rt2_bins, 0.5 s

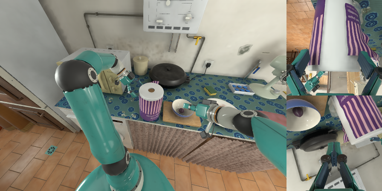R 452 185 243, 13 78 -61, -85 41 34, 0. L 330 445 207, 39 -51 -77, 80 60 0, 96. Camera 106 66 627, 39 57 -72, 83 -56 0

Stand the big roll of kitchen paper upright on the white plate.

0 126 164 111 166 87 168 255 120 119 121 80 92 175 0
